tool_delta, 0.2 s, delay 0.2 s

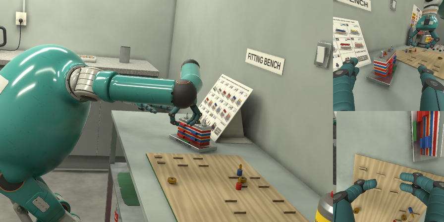R 118 450 1613, 0 100 1, 86 0 50, 44, tips 0 -31 129, 12 30 131, -12 30 131. L 32 454 1877, 84 9 -53, -54 0 -84, 126, tips 0 75 145, 12 -74 147, -12 -74 147. Base. Camera 583, 3 24 97, 99 -11 0

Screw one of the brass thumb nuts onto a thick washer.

R432449521501500496514t500494506i500508507m500508507 L500500500 B500500500
